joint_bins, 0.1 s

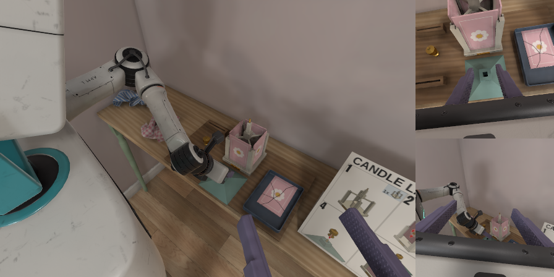R joints 0 38 67 141 -51 85 2, 278 -242 1266, 55 83 -7, 80 -55 -23, 128. L joints 91 15 -113 117 -133 85 119, 453 46 900, 57 8 -82, 13 -99 0, 51. Torso joints 402. Base. Camera 140 -243 1519, 44 51 -74, 73 -68 -4

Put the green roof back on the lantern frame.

128 128 128 128 128 128 128 255 125 127 126 125 124 126 129 96 128 128 128 128
